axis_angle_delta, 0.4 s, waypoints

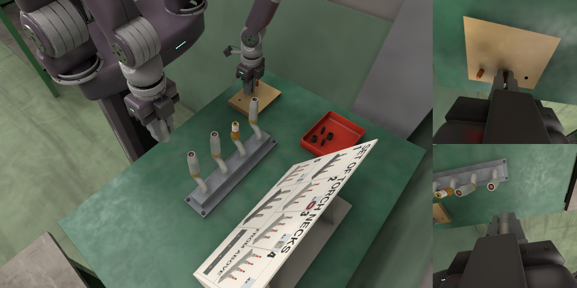R 338 -165 1101, 0 0 -100, 1 -100 0, 25. L 266 257 885, -1 0 -100, -1 -100 0, 10. Base. Camera 714 -365 1581, -43 42 -80, 74 67 -5

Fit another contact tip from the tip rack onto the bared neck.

right position: -0.1 -0.1 0.0; rotation: 0.39 -0.48 -0.79 0.3; gripper: 1.4
left position: 0.0 0.0 0.5; rotation: 0.30 -0.84 0.45 0.6; gripper: 0.6
base: 0.1 -0.1 0.0
